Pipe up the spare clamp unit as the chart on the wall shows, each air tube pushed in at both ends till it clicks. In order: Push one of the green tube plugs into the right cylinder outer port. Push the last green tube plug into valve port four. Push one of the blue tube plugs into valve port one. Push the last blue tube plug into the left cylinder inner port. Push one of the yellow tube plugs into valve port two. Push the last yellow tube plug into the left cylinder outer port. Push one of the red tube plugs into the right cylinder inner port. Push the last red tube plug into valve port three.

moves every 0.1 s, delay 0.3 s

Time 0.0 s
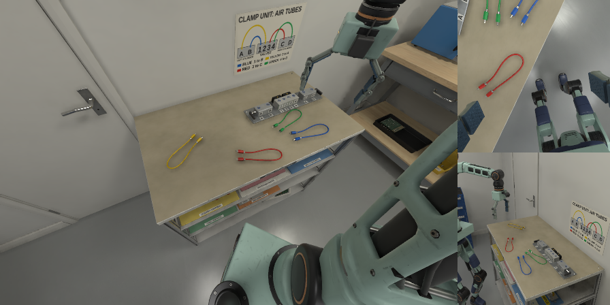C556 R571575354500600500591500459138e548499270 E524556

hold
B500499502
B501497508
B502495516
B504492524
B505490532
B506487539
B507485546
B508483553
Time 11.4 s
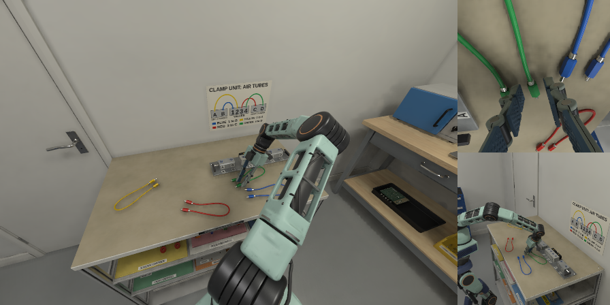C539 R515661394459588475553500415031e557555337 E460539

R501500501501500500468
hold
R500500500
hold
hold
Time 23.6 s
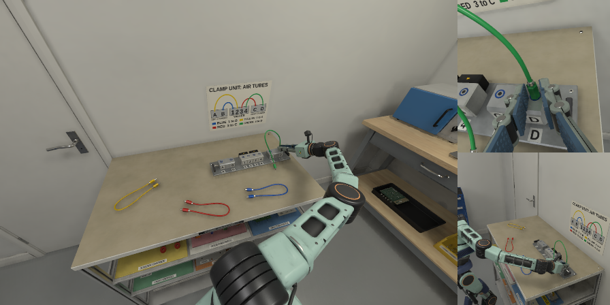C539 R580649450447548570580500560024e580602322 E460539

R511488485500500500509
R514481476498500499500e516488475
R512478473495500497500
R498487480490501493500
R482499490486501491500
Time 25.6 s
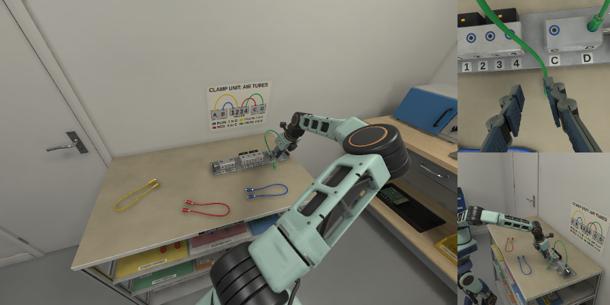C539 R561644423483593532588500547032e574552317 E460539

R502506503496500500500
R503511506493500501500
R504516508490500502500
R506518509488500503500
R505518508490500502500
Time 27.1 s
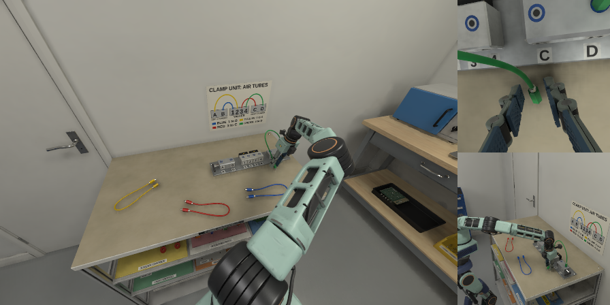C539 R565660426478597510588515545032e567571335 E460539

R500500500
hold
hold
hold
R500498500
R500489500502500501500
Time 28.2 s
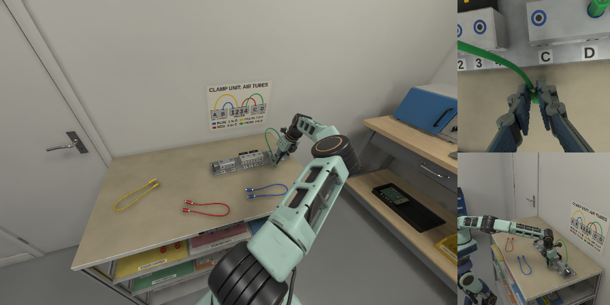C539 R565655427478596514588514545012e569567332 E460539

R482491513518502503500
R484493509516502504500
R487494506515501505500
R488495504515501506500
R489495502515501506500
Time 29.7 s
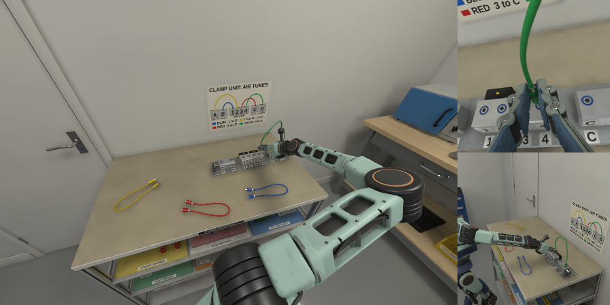C539 R546642441463555575590500544012e587573308 E460539

R500500500
hold
R500504498
R501507496
R501508496
R500507498
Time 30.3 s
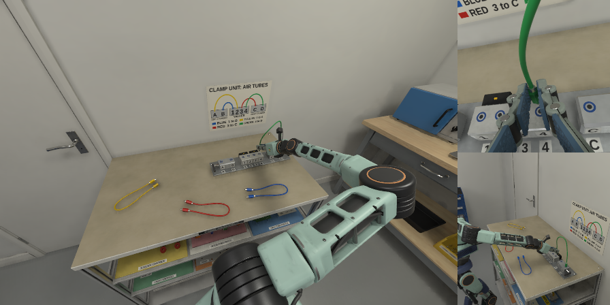C539 R545642443464554576590500543012e586573309 E460539

R500507499
R500506500
R500504500
hold
hold
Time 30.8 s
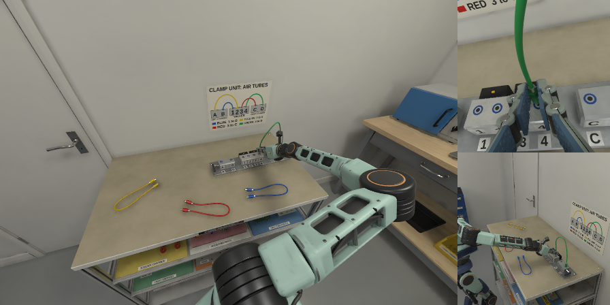C539 R545646442464554576590500543012e587575309 E460539

hold
R500505500
R500508500
R500510500
R500511500
R500512500
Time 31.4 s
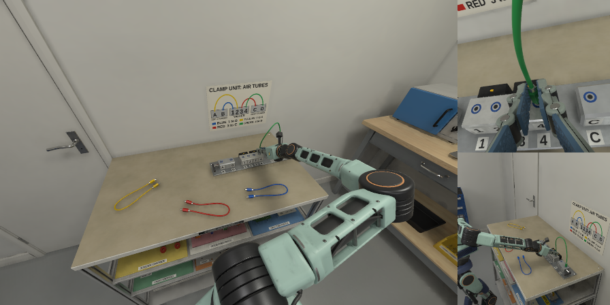C539 R545647442464554576590500543012e587576309 E460539

R500512500
R500510500
R500509500
R500507500
R500504500
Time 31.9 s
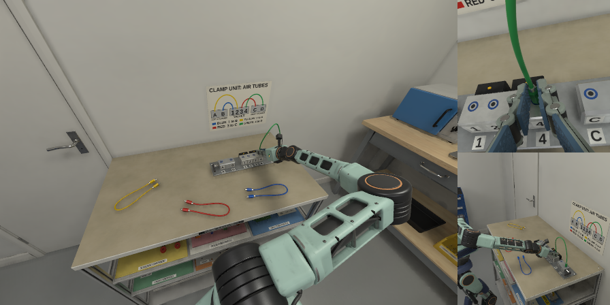C539 R546649442464553576590499543012e588579310 E460539

R500501500
R500499500
R500498500
hold
hold
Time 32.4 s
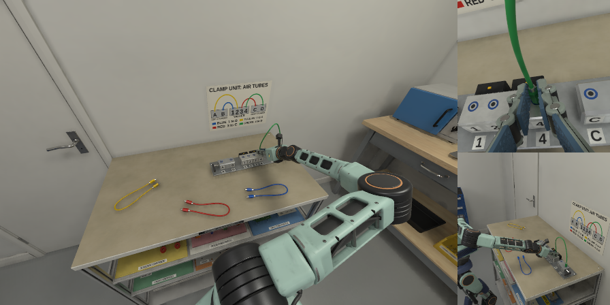C539 R545649442464554576590500543012e588578309 E460539

R500498500500500500514
R500498500500500500510
R500499500
hold
R502497496
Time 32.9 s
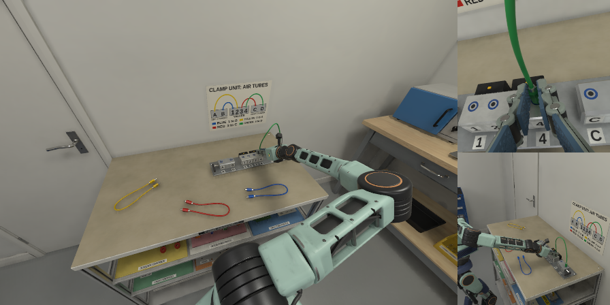C539 R545649442464555576590500543014e587577309 E460539

R505490488
R510482479499500500505
R513476472498501500500
R510478474494503499500
R504488483488506498500
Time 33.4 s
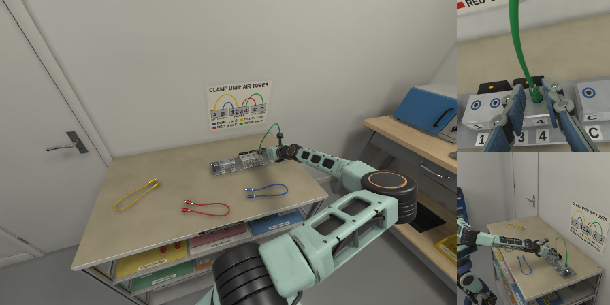C539 R546647439464555576590500543023e588575307 E460539

R499497493484508498500e471448517
R497500497484509498500e467455523
R497501497484509499500
R497500497484510500500
R497500497484510500500
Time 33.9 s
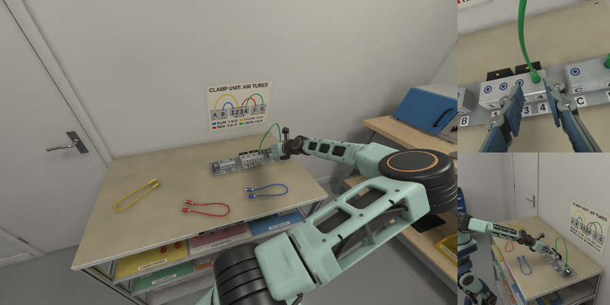C539 R550638429472567569594504535031e582553302 E460539

R497500496485510501500
R497501494485511502500
R498501493485512502500
R498501493486512502500
R497501491487512502500
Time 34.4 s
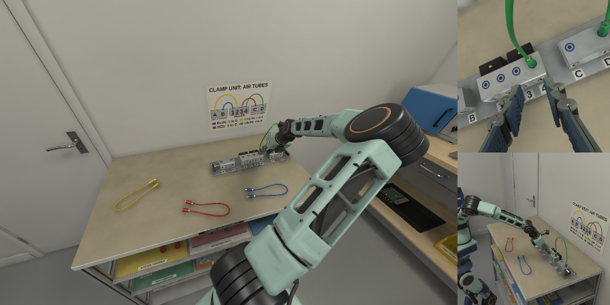C539 R548639426483586549598513512031e565538315 E460539

R498502490487512503500
R498501489488513503500
R498502488488514504500
R498502487488513504500e496503507
R498502486489514504500e497503506
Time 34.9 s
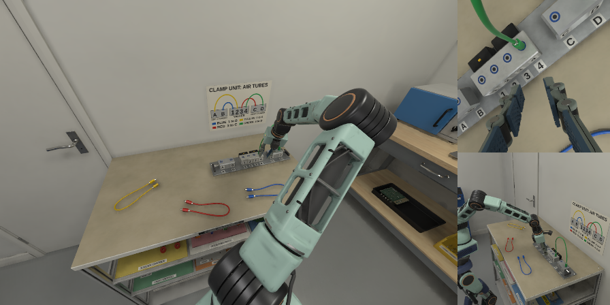C539 R547639422487594531598518488031e558536321 E460539

R498502486489514504500e496502505
R497502484489514504500e497502504
R498502482490514504500
R499502481490515504500
R500502480490515504500
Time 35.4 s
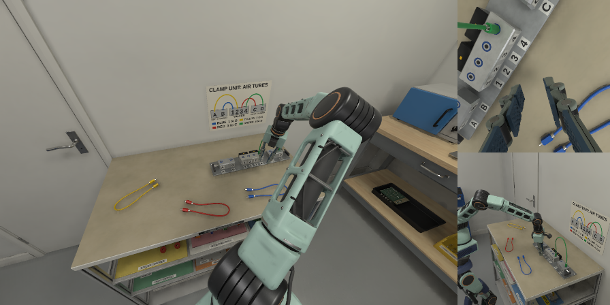C539 R546640415485598513589519459031e554536325 E460539

R499502479490514505500
R499502478490515505500
R499502477491515505500
R499503476491515505500
R500503475491515505500
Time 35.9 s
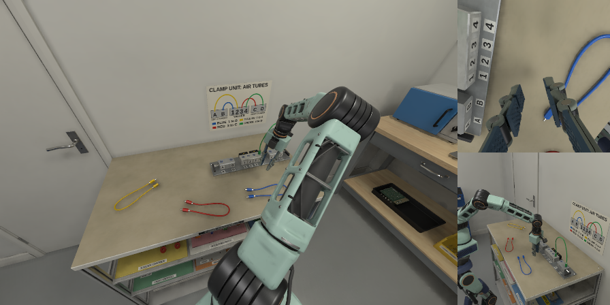C539 R545641404479598500572515432031e554536325 E460539

R499502475491515505500
R499502474492515506500
R499502475492515507500
R499503475492514508500e513501487
R498504477493514508500
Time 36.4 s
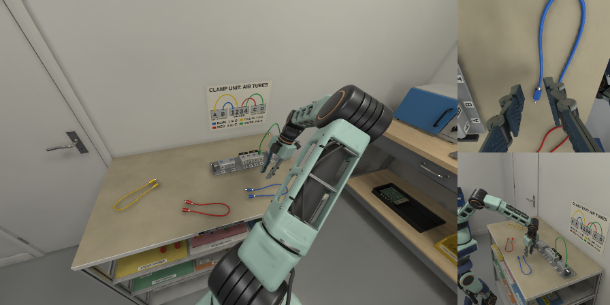C539 R545642391468594491548508413031e556534321 E460539

R495509481495513508500
R491514487496510507500
R490516492498507506500
R491514497499505504500
R494509498499503502500
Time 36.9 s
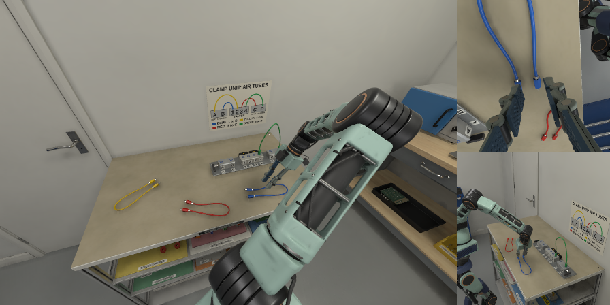C539 R543645379453588491522501402031e561534314 E460539

hold
R500501500
hold
hold
R494506500501500499500
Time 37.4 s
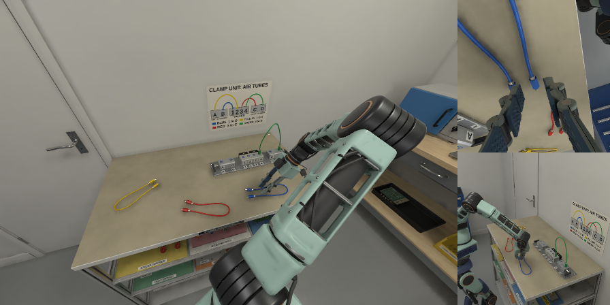C539 R539651376447584493513500401031e564537314 E460539

R487513499501500497500
R484515498500501497500
R486514498500501498500
R488513498500500498500
R489512498
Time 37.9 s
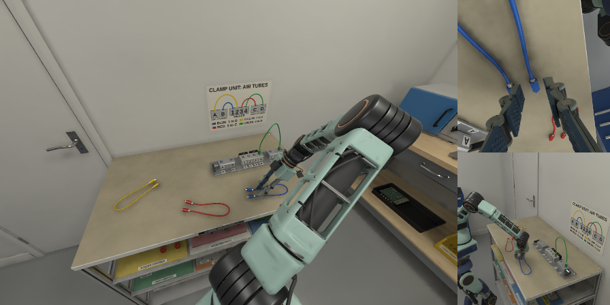C539 R536655376449586493513500401031e563536315 E460539

R490509499
R493507499
R496504500e503503499
Re504502498
hold
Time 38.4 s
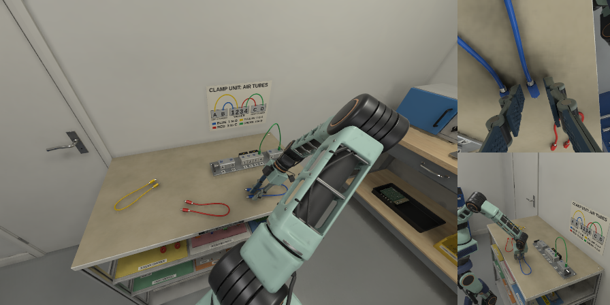C539 R530661375451587493513500401031e562537318 E460539

hold
R500501500500500500468
hold
hold
hold
hold
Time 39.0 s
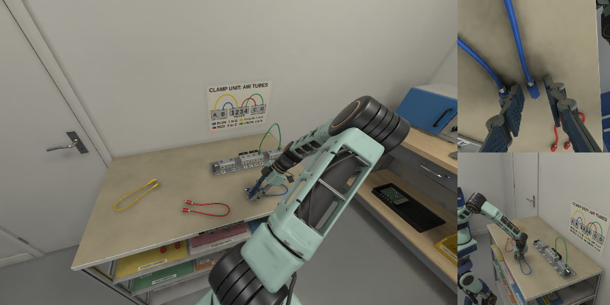C539 R529662375451587493513500401031e563538318 E460539

R501500500
R501498500
R500491500
R499483500
R499477500
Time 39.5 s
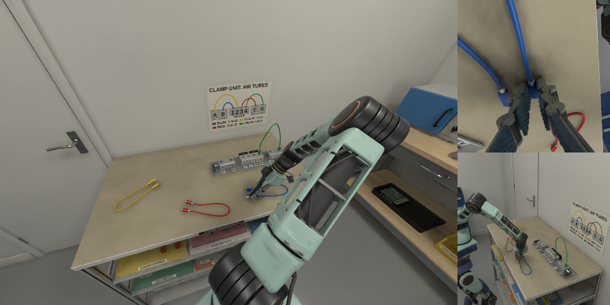C539 R529662375451587493513500401012e563538318 E460539

R500476500
R500481500
R500488500
R500494500
R500498500
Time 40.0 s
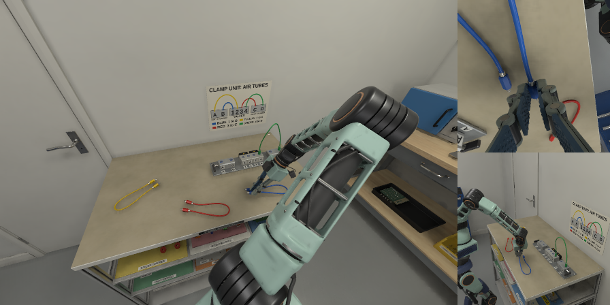C539 R529652375451587494513500401012e559531314 E460539

hold
hold
R501498499500496500500
R503496498500492499500
R504493497500488499500
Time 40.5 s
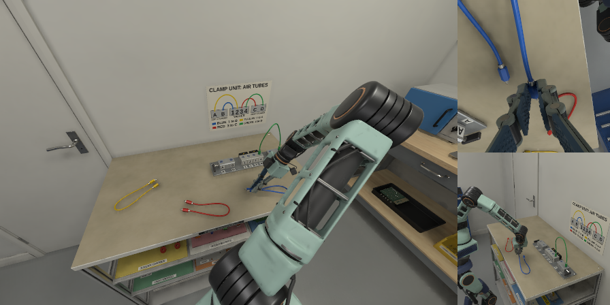C539 R529649375451587493513500401012e558530314 E460539

R505491495500484498500
R506490495500482498500
R506490495500482498500e498502504
R507490495500482498500
R507490495500481498500
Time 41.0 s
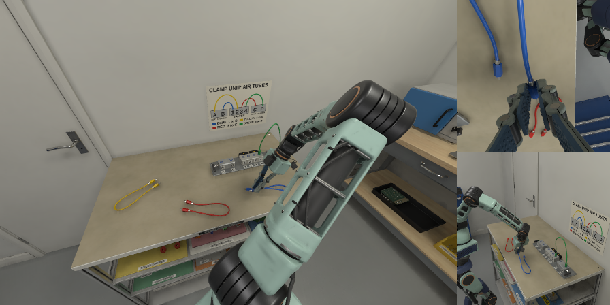C539 R531646373455588484534500406012e557530315 E460539

R506490496500481498500
R506490496500482498500
R506489495501482498500
R506489495501481498500
R506490495501481498500
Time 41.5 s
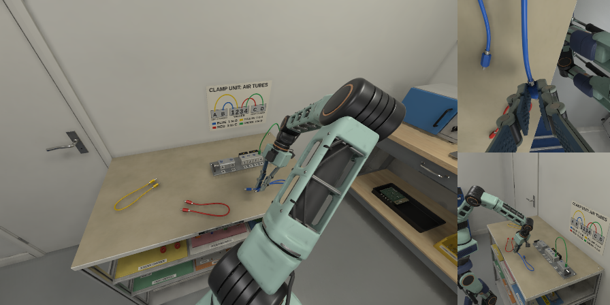C539 R535640371466589470564498423012e555530317 E460539

R507490496501482498500e496496499
R507490496501482498500e496496498
R506490496501482498500e494494497
R505490497502482498500e493492495
R505490497503482498500e493490492
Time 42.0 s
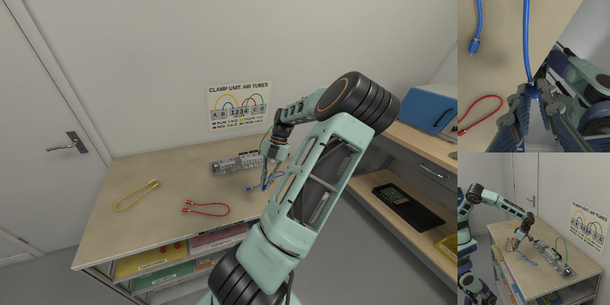C539 R538634368482591463586497450012e551528317 E460539

R506490498504482498500e493489490
R505490500505483498500e492488488
R504490502507483498500e492486485
R503490502508483499500
R503490504509484500500
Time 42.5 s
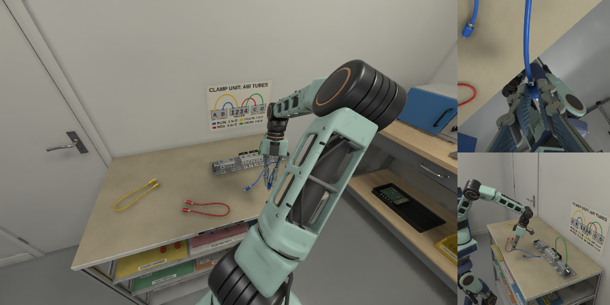C539 R542628367499594466599495485012e547522313 E460539

R502490506510485500500
R501491508511486501500
R500491508512487502500
R499492510513487503500
R498492511514488504500
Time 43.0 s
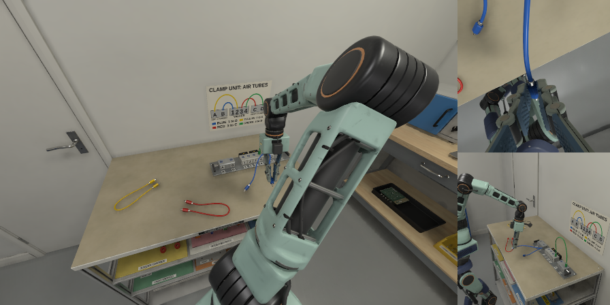C539 R543624369508598482599494512012e543515304 E460539

R497492513514490505500
R496492514515490506500e501495476
R496493515515491506500e506498477
R496494515515492507500
R495494516515493508500
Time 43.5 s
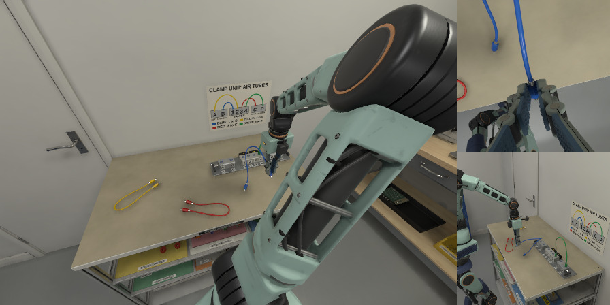C539 R542619375502600509595495532012e539509292 E460539

R495494516516493509500
R494495516516493509500
R494495517516494510500
R494495517515494510500
R495494516515494510500
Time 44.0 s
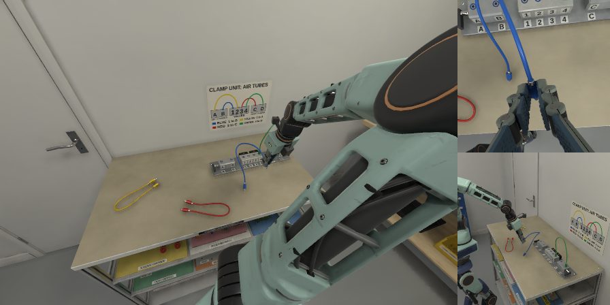C539 R539615384484591539589496546012e549511279 E460539

R494495516515494510500
R494495517515494511500
R494496517514494511500
R494499518513494510500
R493510520512493509500
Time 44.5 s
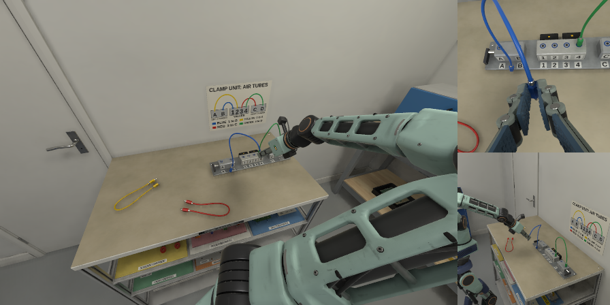C539 R536613393465574557584498554012e567523273 E460539

R493522523510492508500
R492529524507492506500
R492530524504493504500
R492528524502496502500
R492525525501498501500
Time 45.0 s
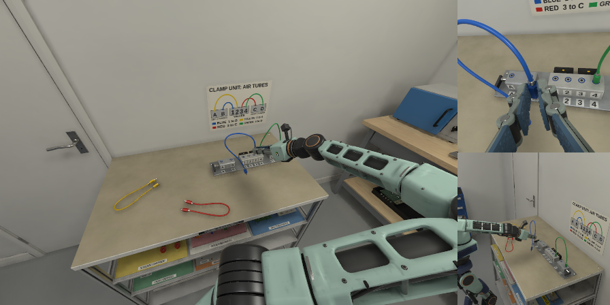C539 R532618404445553565576499565012e588553275 E460539

R492521526
R492520527
R492519527
R492519526
R493517524
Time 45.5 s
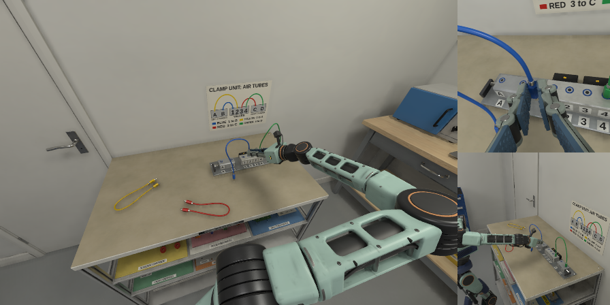C539 R528632418439549562571500570012e593572291 E460539

R495515522
R496511517
R497507511
R498504505
hold
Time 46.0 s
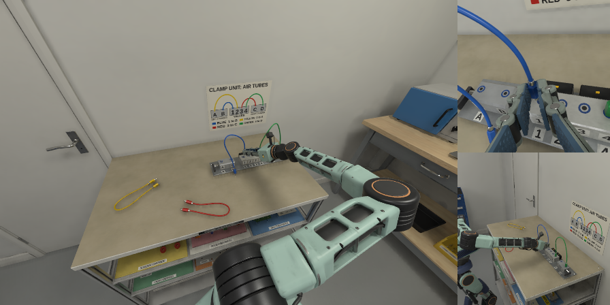C539 R524642432439549562571500570012e589581307 E460539

hold
hold
hold
hold
hold
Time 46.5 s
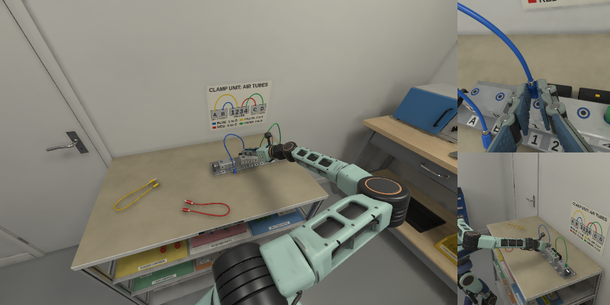C539 R523643433440549563572499570012e588582309 E460539

R500502500501500499500
R499504500503500499500
R499506499503500499500
R500507499
R500508499501500500500
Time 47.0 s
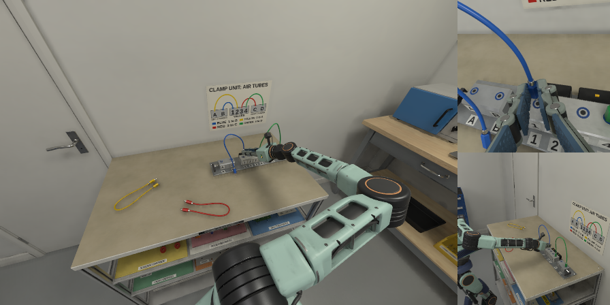C539 R523644433440549563572498570012e588582309 E460539

R501507500
hold
R500502500
hold
hold
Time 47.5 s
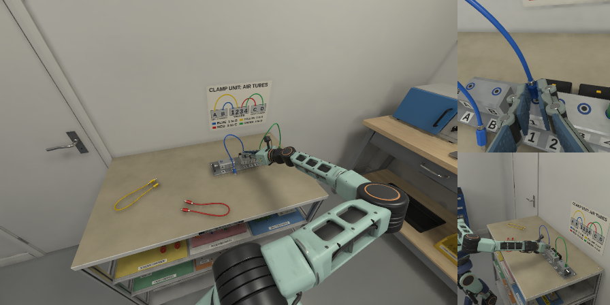C539 R523647433440547565572496570012e589586308 E460539

R500505500
R501508500
R500510500
R500511500
R500512500
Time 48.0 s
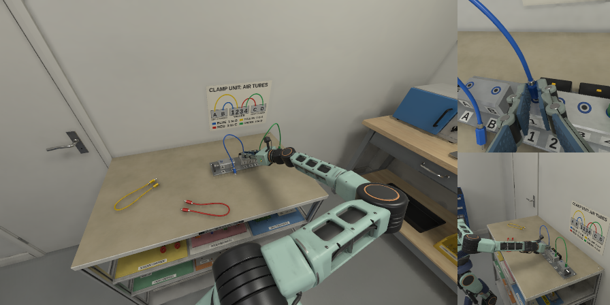C539 R523648433440547565572495570012e589587308 E460539

R500511500
hold
hold
R500507501
R500504501
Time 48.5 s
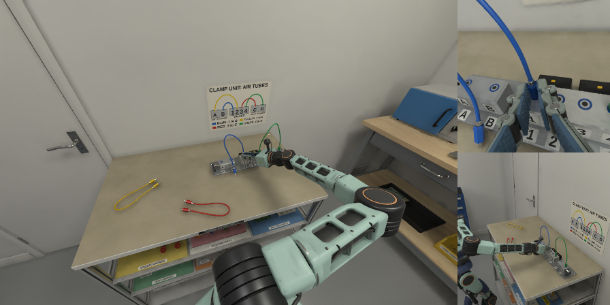C539 R523650434440545566572495569012e589590308 E460539

R500501501
R500499500
R500498500
hold
hold
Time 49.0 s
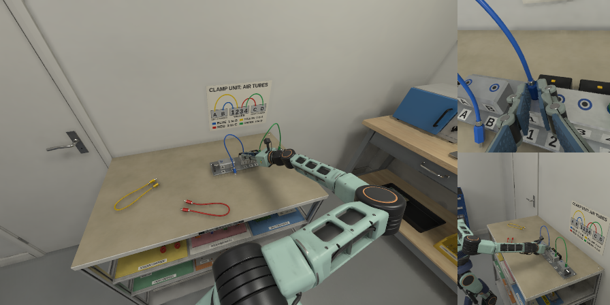C539 R523650433440547565572496570012e589588308 E460539

hold
R500499500500500500514
R500499500500500500511
hold
hold
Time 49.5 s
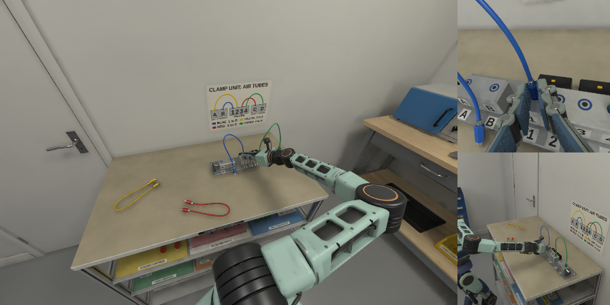C539 R523650433440547565572496570012e589587308 E460539

R501499499
R506494493
R512487486500500499508
R519480479499501498500
R519476477497502497500
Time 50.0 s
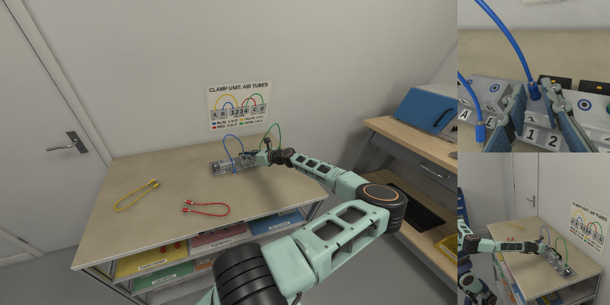C539 R524648432440547565572496570023e589586307 E460539

R509481483493503494500
R497489492489505490500
R490493499488506489500
R488495500488506489500
R488495499487507489500
